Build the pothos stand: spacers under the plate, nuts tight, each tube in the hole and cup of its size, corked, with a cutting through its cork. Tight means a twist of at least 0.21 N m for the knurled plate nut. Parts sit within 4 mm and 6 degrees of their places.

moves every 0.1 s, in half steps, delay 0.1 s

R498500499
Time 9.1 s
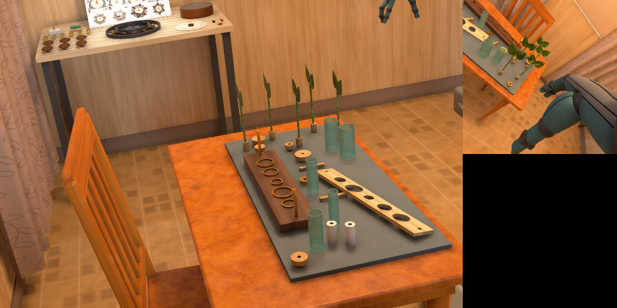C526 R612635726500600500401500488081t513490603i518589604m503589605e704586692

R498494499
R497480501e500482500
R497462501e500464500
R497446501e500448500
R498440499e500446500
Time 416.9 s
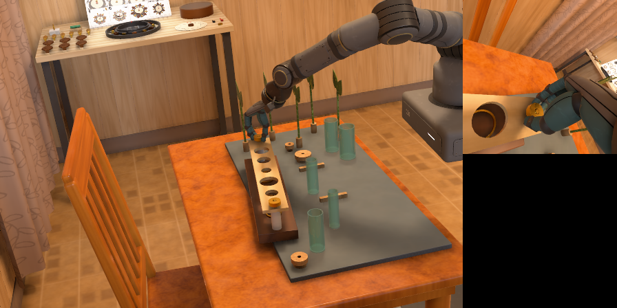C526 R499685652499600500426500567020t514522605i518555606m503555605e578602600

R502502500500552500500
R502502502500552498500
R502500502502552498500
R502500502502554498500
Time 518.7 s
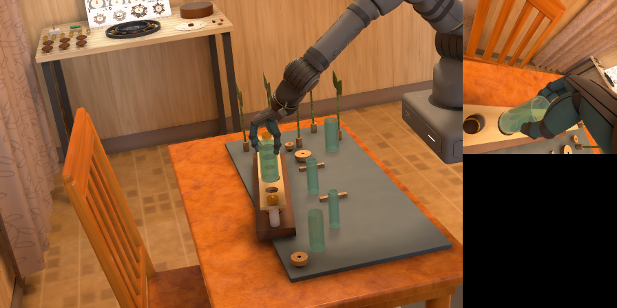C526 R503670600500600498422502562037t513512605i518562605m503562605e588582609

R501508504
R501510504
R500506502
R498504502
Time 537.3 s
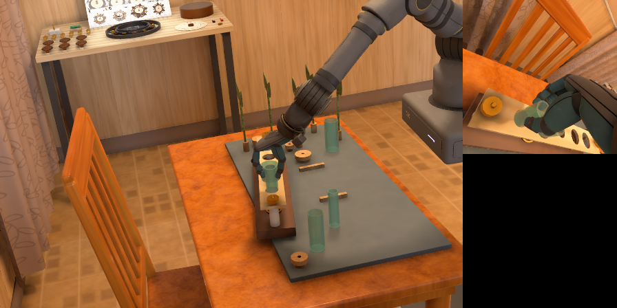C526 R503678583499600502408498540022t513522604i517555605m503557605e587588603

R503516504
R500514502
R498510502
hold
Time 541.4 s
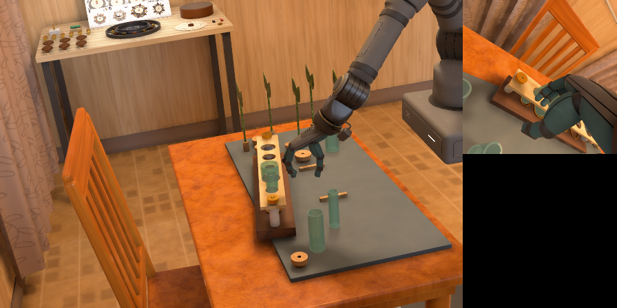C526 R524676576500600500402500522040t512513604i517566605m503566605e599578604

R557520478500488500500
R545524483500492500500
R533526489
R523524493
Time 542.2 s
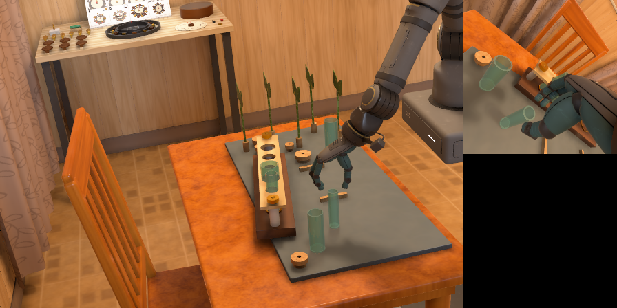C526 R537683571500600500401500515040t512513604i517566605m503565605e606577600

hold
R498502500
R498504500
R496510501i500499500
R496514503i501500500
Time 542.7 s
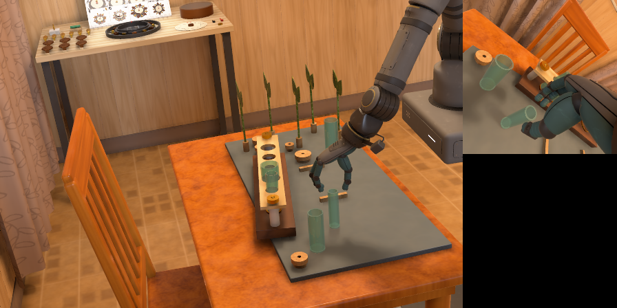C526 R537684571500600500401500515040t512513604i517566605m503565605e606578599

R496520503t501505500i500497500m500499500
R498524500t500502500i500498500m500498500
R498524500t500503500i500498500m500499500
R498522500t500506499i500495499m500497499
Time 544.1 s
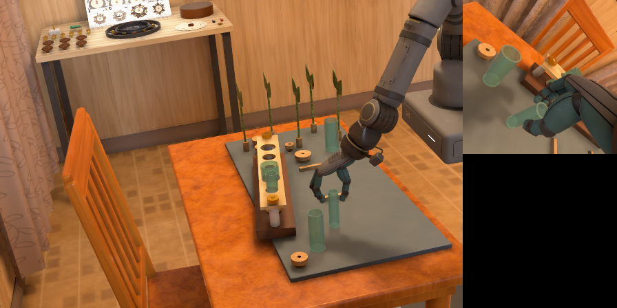C526 R536691571500600500401500515029t513518604i518560605m503561605e605582594

Rt500504500i500495500m500495500
Ri500495500m500495500
Rt500504500i500495500m500495500
Rt500499500i500501500m500495500
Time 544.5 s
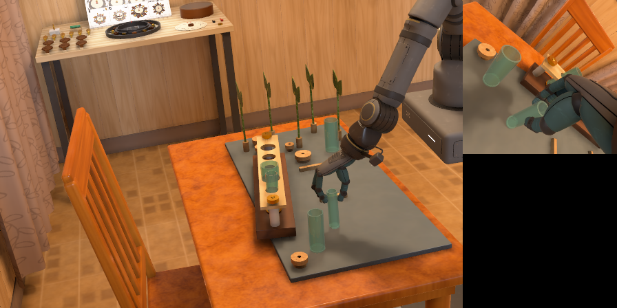C526 R536691571500600500401500515020t513522604i518554606m503555605e605582594

Rt500503499i500498499m500500499
Rt501508498i500495498m500500499
Rt501509498
Rm500498499
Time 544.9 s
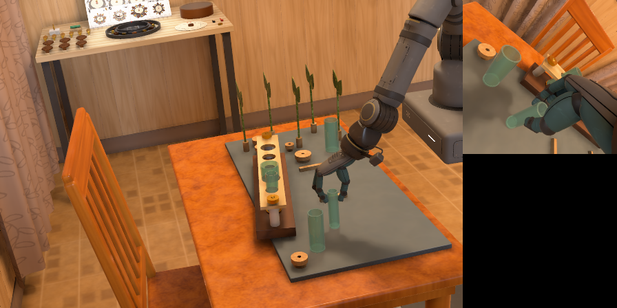C526 R536691571500600500401500515019t513522604i518553605m503554605e605582594

hold
hold
R500494502i499495499
R500490502
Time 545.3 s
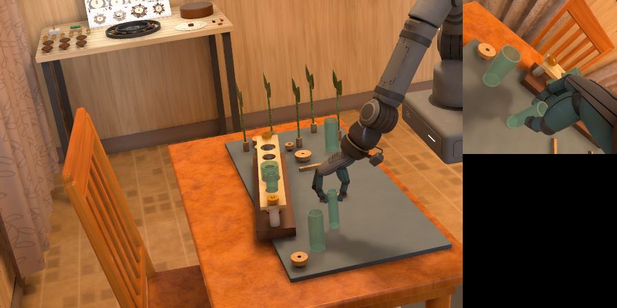C526 R536691571500600500401500515018t513523604i518553605m503554605e605582594

R501482504
R501478504
R500472502t500508498
R502472502
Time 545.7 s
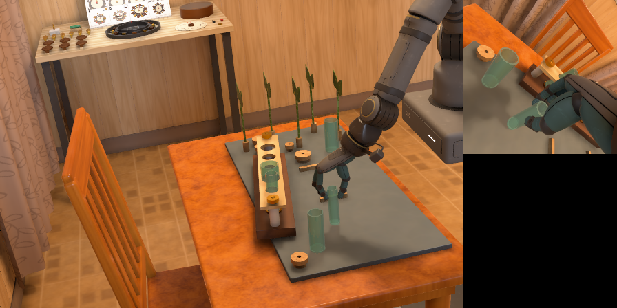C526 R536688571500600500401500515018t513523604i518553605m503554605e605580596

R500476502
R500482502
hold
hold
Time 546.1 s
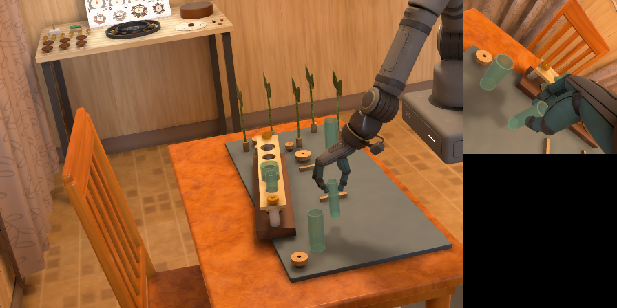C526 R537684571500600500401500515018t512523604i518553605m503554605e605578599

hold
R499494504
R497488507
R495476513
R493464518e509482525
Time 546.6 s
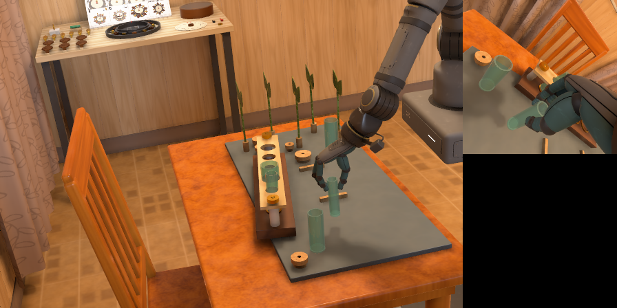C526 R537683571500600500401500515018t512523604i518553605m503554605e605577600

R488456529
R486454540500502500500
R481458555500504500500
R478464564500506500500
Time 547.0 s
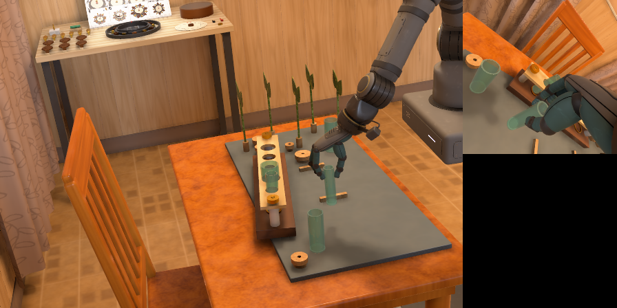C526 R535676575500600500401500515018t512523604i518553605m503554605e607573605

R474470575500508498500
R469472580500510498500
R464474585500512500500
R461476588500512500500
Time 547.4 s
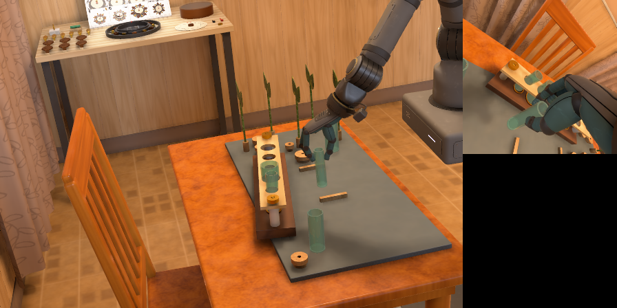C526 R531671587500600499402500519018t512523604i518553605m503554605e607570613

R461480590502514500500
R461480590500512500500
R455482581500512502500
R449482568500510502500
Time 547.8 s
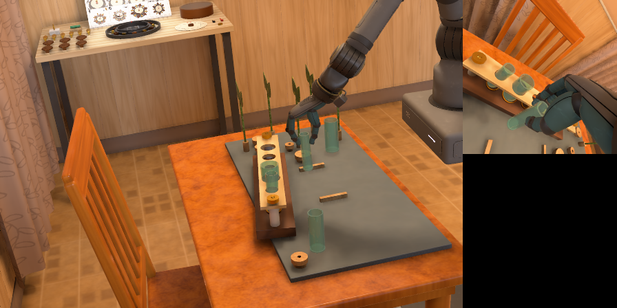C526 R524667602500600500404500527018t512523604i518553605m503554605e605568619

R438488547501508504500e471512498
R431494533499504504500e463518491
R430502518497502507500
R435510509497500507500
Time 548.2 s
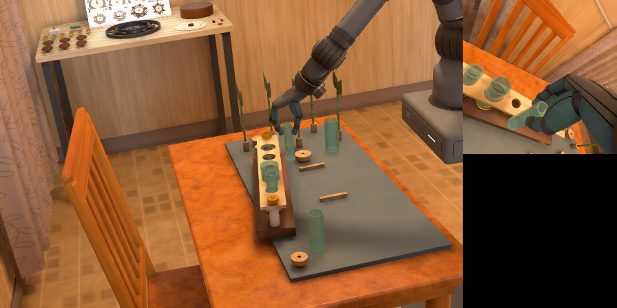C526 R514665612498600500405499531018t512523604i518553605m503554605e601570620

R450512504499500506500
R464514503
R482510502
hold
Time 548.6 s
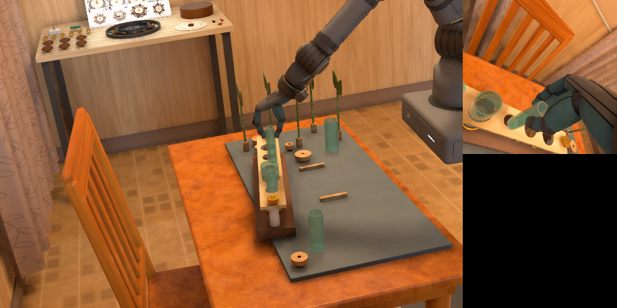C526 R505666613496600499405496531018t512523604i518553605m503554605e595574618

R498502500
hold
hold
R500500502t502507499i500494498m501498500
hold
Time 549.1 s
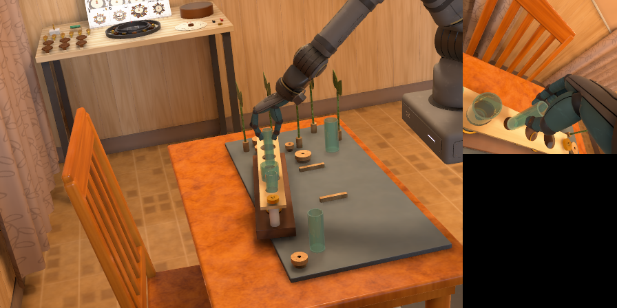C526 R504667613495600499405496531018t512523604i518553605m503554605e594574617

hold
R498500500498500500500
hold
R496500499
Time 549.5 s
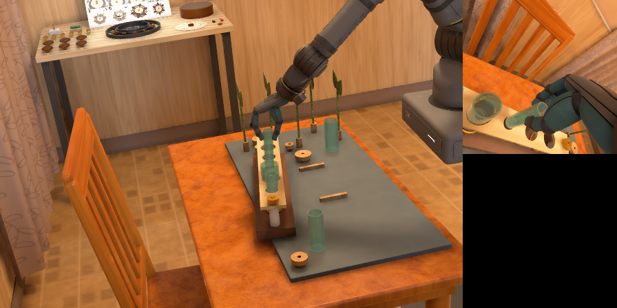C526 R504668613495600499405496531018t513523605i518552605m504554605e594574617

R497500496498500500500
hold
hold
R498500500
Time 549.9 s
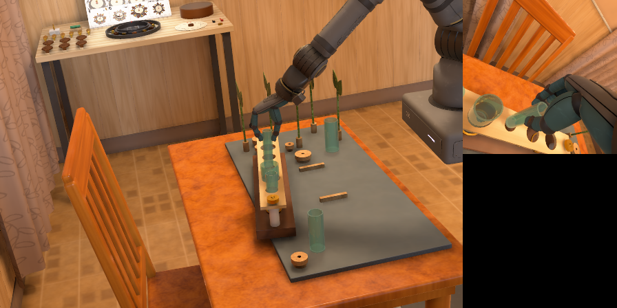C526 R503668612495600498405496531018t513523605i518552605m504554605e593575617

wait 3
R500500502
hold
R502504502
R502506502
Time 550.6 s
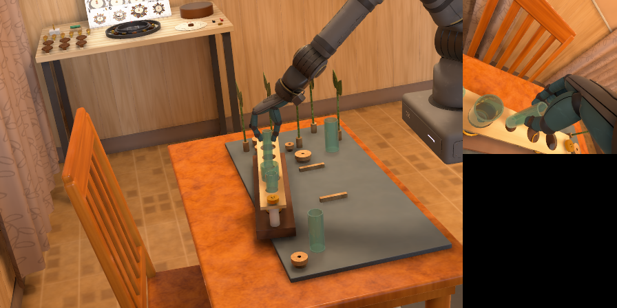C526 R503668612495600497405496531018t513523605i518552605m504554605e593575617

R502508502
R500506502
R500506502
R498506500
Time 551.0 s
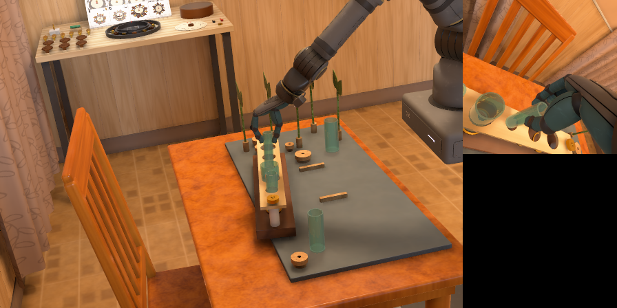C526 R504669612495600497405496531018t513523605i518552605m504554605e593575617

R498506500
R498508498
R500508500
hold
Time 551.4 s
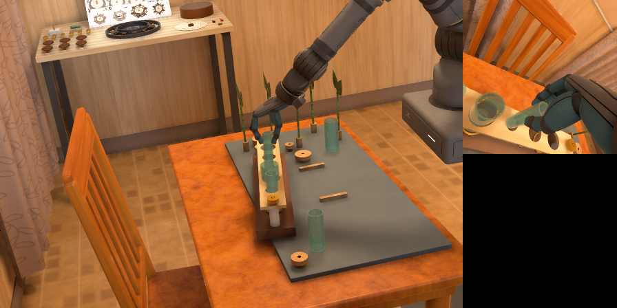C526 R503670612494600497405496532018t513523605i518552605m504554605e592575616

R502506502500500498500
hold
hold
hold
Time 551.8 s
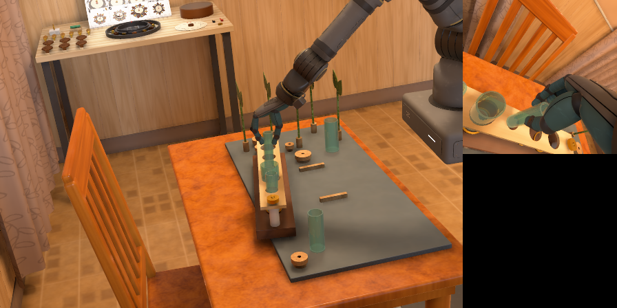C526 R504670612495600497405496531017t513523604i518552605m504554605e592575617

R498502500
R498500500
R498498500i499496499m500497499
R500496500
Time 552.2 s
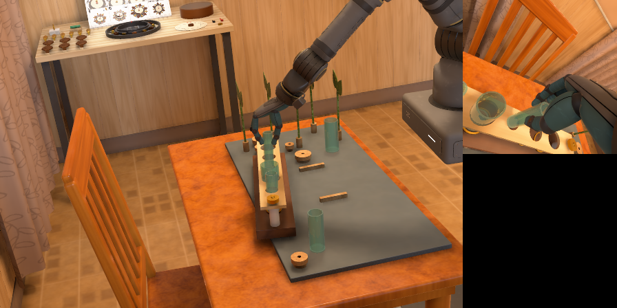C526 R504670612495600497405496531017t513523604i518552605m504554605e592576617

R500496500504500499500
R502496498505500497500t500505499i500498500m500498499
R500496498507500496500
R500496498507500496500i500497499
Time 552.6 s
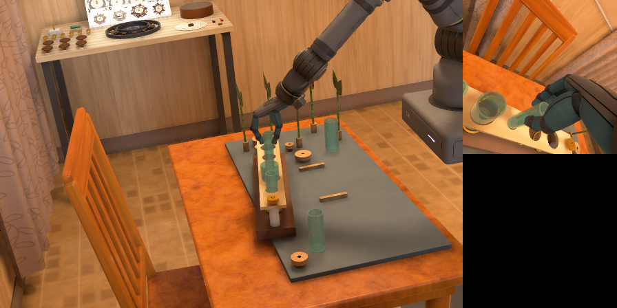C526 R504670612496600499405497531018t513523605i518553605m503554605e592575617

R500496498505500497500
R500498498504500497500
hold
hold
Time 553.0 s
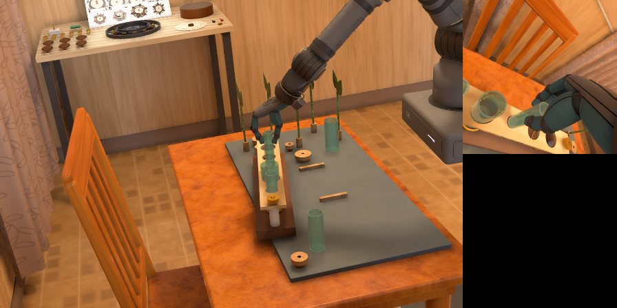C526 R504669611498600503405497531017t513523605i518552605m503554605e592576617

hold
R500500500
hold
R500502500
R500504502
R500506502
R498506502
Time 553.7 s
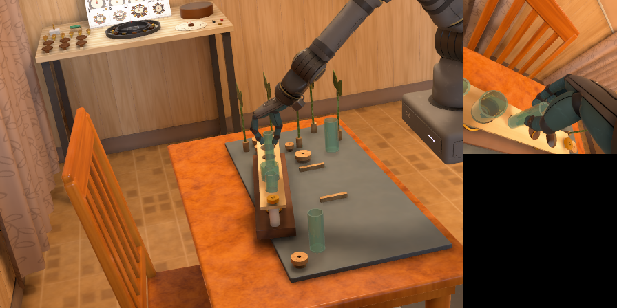C526 R504670611498600503405497531017t513523605i518552605m503554605e592576616

R498506500
Rt499505498
R498502500
hold
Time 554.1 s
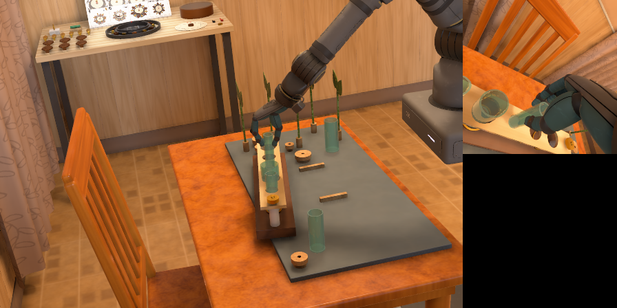C526 R504671611498600503405497531018t513523604i518552605m503554605e591576616

hold
hold
R500500500
R500502500
R500506502
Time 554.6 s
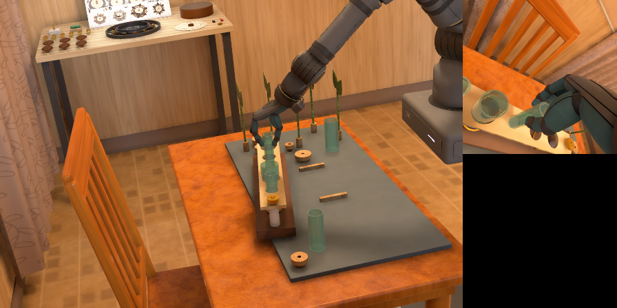C526 R504671611498600503405497531018t512523604i518552605m503554605e591577616

R499508504
R499510506
R499512504
R501516504
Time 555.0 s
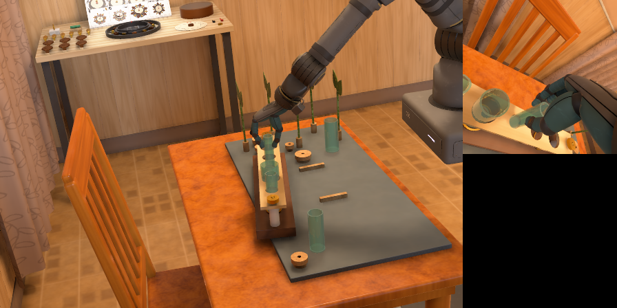C526 R504672611498600503405497531018t512523604i518552605m503554605e591577615

R500518502
R500520502
R500520500
R500520500
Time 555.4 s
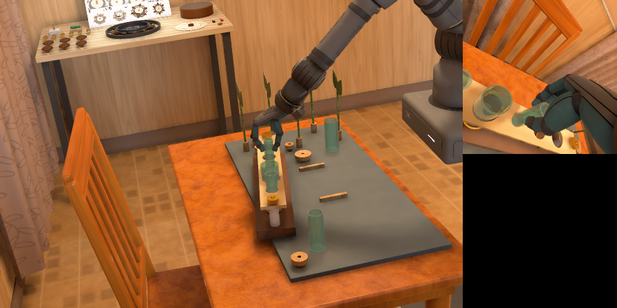C526 R504675612498600503405497531018t512523604i518552605m503554605e590578614

R498520500
R498518500
R500518500
R500518502
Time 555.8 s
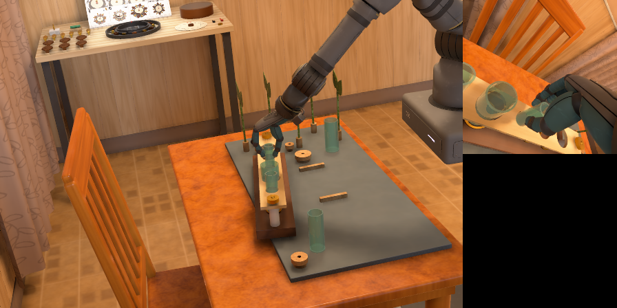C526 R503679611498600503405497531018t512523604i518552605m503554605e588580612

R501518504e496512482
R499514504
R500510502
hold
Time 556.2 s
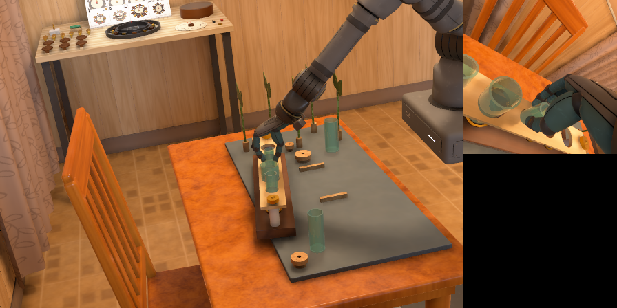C526 R504682612498600503405498531018t512523604i518552605m503554605e587582610

hold
hold
hold
R498500502
R498502502
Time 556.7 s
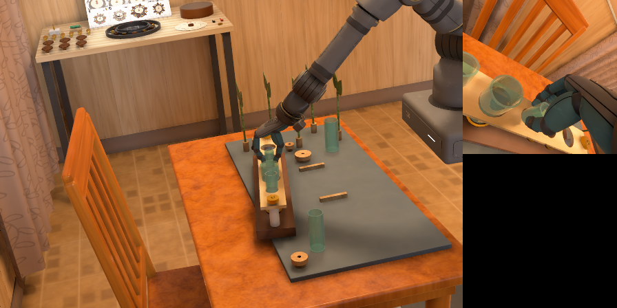C526 R504682612498600503405497531018t512523604i518552605m503554605e587583609

R498504502
R498506500
R498506500
R498506500
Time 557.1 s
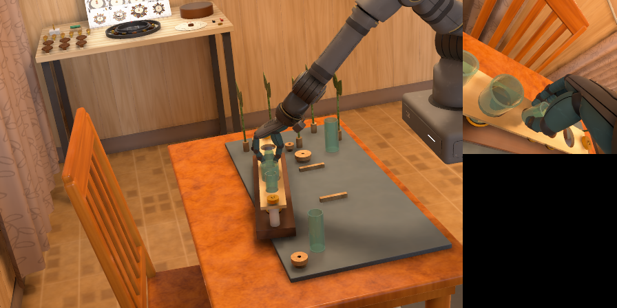C526 R503683612498600503405497531018t512523604i518552605m503554605e587583609

R500506500
hold
hold
hold
